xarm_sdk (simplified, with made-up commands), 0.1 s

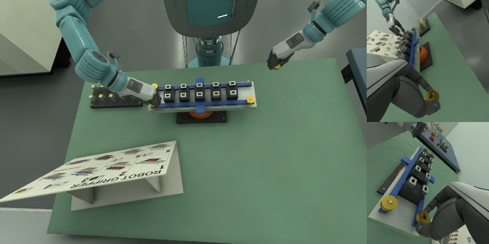R 558 -219 121, 2 1 -100, 26 97 1, 12, tips 15 27 124, 15 65 125, 7 44 66. L 411 227 97, 0 0 -100, -32 95 0, 11, tips 15 -27 124, 16 -62 126, 7 -44 67. Base. Camera 850 -27 678, -36 -13 -92, -2 99 -13
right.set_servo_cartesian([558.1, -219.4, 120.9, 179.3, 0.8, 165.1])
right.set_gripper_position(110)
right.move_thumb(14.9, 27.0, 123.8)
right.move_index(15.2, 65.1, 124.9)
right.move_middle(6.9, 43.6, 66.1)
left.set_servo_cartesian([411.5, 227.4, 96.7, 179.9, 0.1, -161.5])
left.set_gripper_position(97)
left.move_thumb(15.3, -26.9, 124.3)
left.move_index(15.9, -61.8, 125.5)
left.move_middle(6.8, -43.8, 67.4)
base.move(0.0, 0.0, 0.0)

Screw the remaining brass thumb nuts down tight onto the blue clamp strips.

right.set_servo_cartesian([558.0, -219.4, 121.5, 179.3, 0.8, 165.1])
right.set_gripper_position(0)
right.move_thumb(15.0, 30.6, 123.0)
right.move_index(15.7, 61.4, 124.0)
right.move_middle(6.9, 43.7, 66.4)
left.set_servo_cartesian([437.2, 195.2, 132.7, 179.9, 0.1, -150.0])
left.set_gripper_position(0)
left.move_thumb(16.3, -37.9, 121.3)
left.move_index(17.3, -51.5, 122.4)
left.move_middle(6.8, -43.8, 64.4)
base.move(0.0, -0.1, 0.0)
